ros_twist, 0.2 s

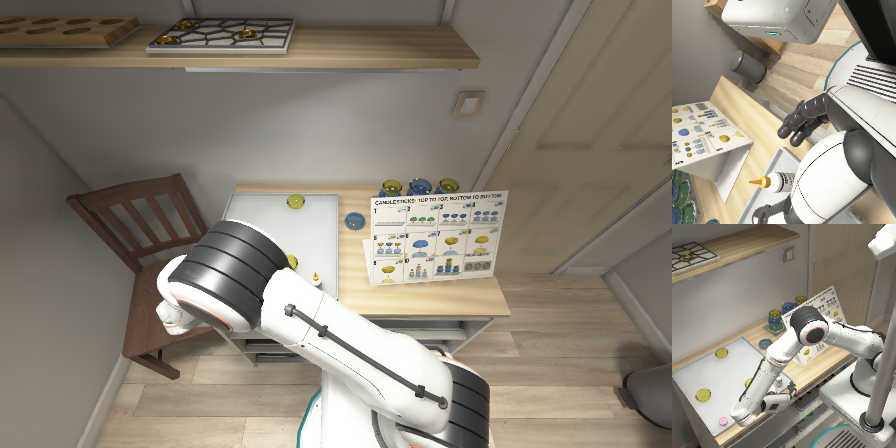R 360 259 116, 76 -60 -26, -64 -60 -48, 98, tips 21 7 177, 34 126 178, 9 126 178, -14 57 94, -30 55 84. Base. Head 0 50. Camera 17 159 828, 64 0 -77, 0 -100 0

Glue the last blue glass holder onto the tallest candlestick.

twist: {linear: {x: 0.010, y: 0.033, z: 0.022}, angular: {x: 0.30, y: -0.23, z: -0.51}}
gripper: {position: 0.098}
thumb: {thumb_x: 0.000, thumb_y: 0.000, thumb_z: 0.000}
index: {index_x: 0.000, index_y: 0.000, index_z: 0.000}
middle: {middle_x: 0.000, middle_y: 0.000, middle_z: 0.000}
ring: {ring_x: 0.000, ring_y: 0.000, ring_z: 0.000}
little: {little_x: 0.000, little_y: 0.000, little_z: 0.000}
cmd_vel: {linear: {x: 0.000, y: 0.000}, angular: {z: 0.00}}
head: {pan: 0.00, tilt: 0.00}
